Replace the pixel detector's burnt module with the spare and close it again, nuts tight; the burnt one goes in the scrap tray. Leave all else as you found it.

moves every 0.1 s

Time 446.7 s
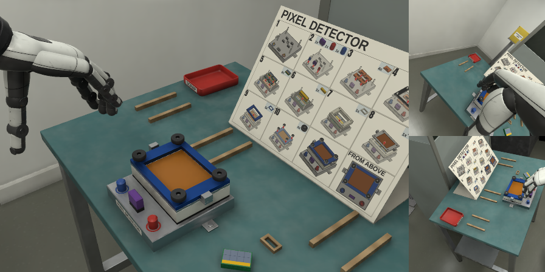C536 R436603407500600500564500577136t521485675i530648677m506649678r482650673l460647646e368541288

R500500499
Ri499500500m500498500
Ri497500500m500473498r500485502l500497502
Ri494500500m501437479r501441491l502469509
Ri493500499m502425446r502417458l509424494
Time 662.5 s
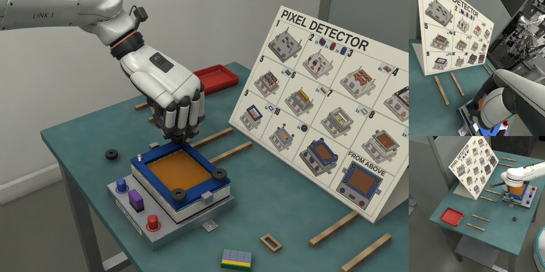C536 R485627430499600499594500465009t522544676i522587678m509562593r486558583l470558575e408541347

R500499498501470499500
R500499498501470499500m500501497r499502498l500501498
R500499497501469500500
R499499497501469500500
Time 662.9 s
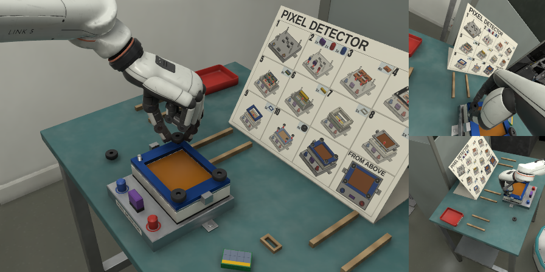C536 R485627431499600499599501511010t523544676i522586678m510563589r486560580l469560572e402540335

R499499497501469500500
R499499498501471500500
R500499498502474500500
R500499498502476500500
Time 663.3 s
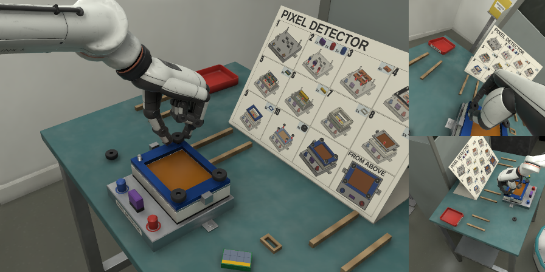C536 R484627431500600498585501553010t523544676i522587678m510564589r486560580l469560572e398540329

R500499498501477500500
R500499498501478501500
R501499498501478501500t498507498i502490497r500501499
R501499498501478501500
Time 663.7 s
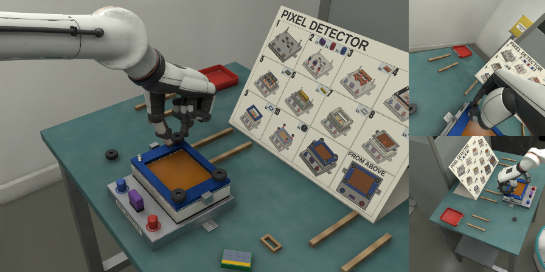C536 R484627430500600499565501576009t523544676i522587678m510564589r486560580l469560572e398540329

R500499498501477501500
R500499498501477501500
R501499498501475501500
R501499498500472501500
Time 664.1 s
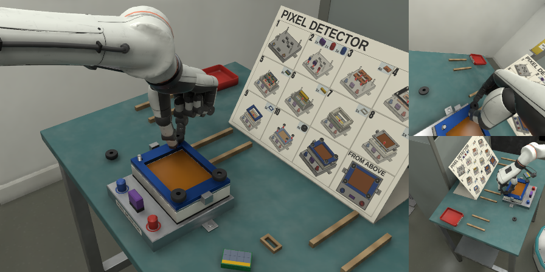C536 R484627430501600499529500596009t522545676i522587678m510564589r486561579l469560572e402540333

R501499498500471501500
R501500498500470501500
R501499498500469501500
R501499499500470501500
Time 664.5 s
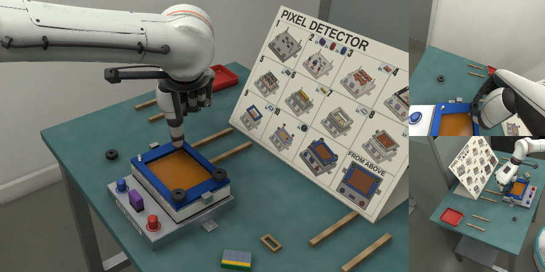C536 R484627430502600500484501599009t522545676i522587678m510564589r486561579l469560572e412541340

R501499499500475502500
R501499499499483502500
R501499499499491501500
hold
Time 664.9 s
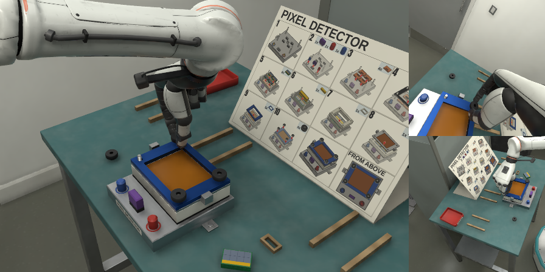C536 R484627430501600500458501591009t522544676i522587678m510564589r486561579l469560572e419543345

hold
Rt498505499i501492498
Rt499502499i500497499
Rt500499500i500501500
Rt500499500i500501500
Rt500498500i500501500
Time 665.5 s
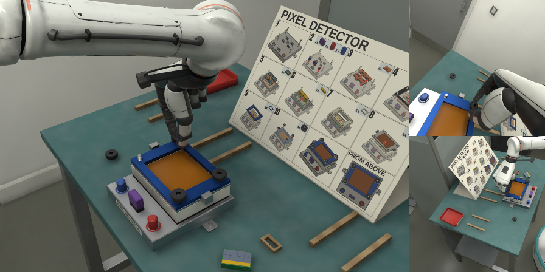C536 R484627430501600499457501590012t522543676i522589678m510564589r486561579l469560572e420543345

Rt500497500i500502500
Rt500494500i500506500m500499502r500499502l500499502
Ri499507499m500500503r500496504l501496504
Ri499505500m499499512r500498508l500499506
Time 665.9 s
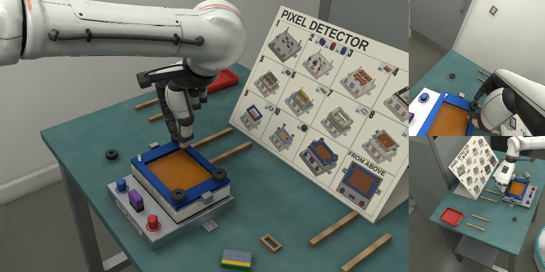C536 R485627430501600499457501590021t522537676i522596678m509563592r486558583l469557575e420543345

Rm499499512r500499506l501497506
R499499499500502500500t500499500r500500504l501499507
R499499499500510500500i500499500r500500503l501499506
R499499499501520500500m500500503r500500503l501500503
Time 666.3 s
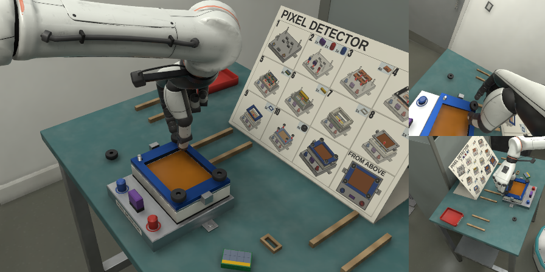C536 R485627430500600499463501593022t522537676i522598678m509562602r486557589l470555582e418542344

R499499499501528500500m500500503r500500503l500500502
R499498498500533499500r500500503
R499498498500534499500r500500503l500500501
R499498499501530499500
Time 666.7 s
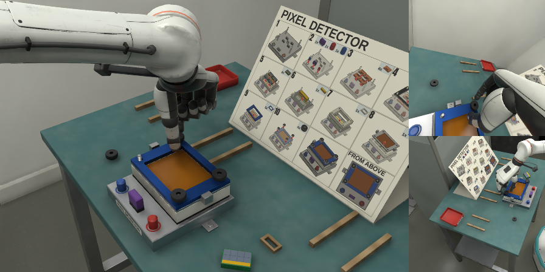C536 R484627430499600499515501599021t522537676i522598678m509561605r486557593l470555585e406540337

R500499500501527498500
R500499499500526498500
R499499499500524499500
R499499500500523499500
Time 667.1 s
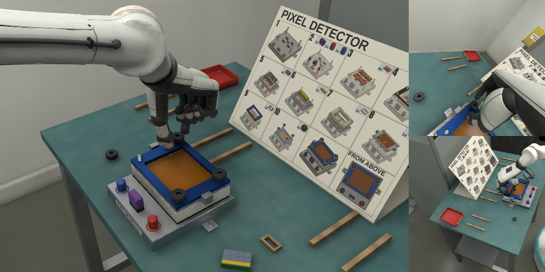C536 R484627430498600499551501586021t522537676i522597678m509561605r486557594l470555585e399540331

R500499500500522498500
R500498500500521498500
R499499499500521499500
R500500499500522499500
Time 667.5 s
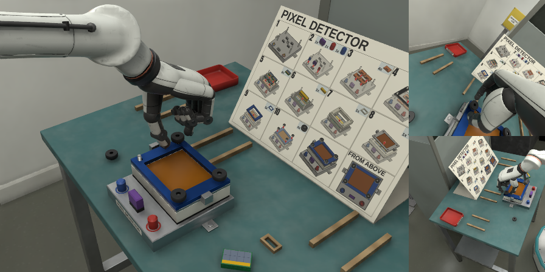C536 R484627430499600500576501565021t522537676i522597678m509561605r486557594l470555585e397540328

R500500500499523499500
R500499500499524499500
R501499500499524499500
R501499500499530499500
